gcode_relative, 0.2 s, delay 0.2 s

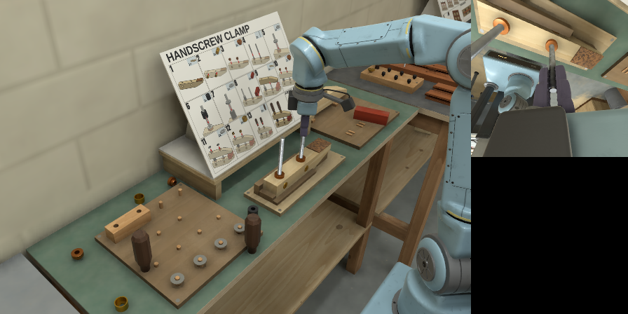R 456 -41 144, 0 0 -100, 57 -82 1, 8. Base. Camera 15 723 665, 54 -62 -57, -76 -65 0

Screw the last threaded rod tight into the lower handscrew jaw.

G91 G1 X1.3 Y0.2 Z0.0 A-0.1 B0.0 C-21.2 S0.0
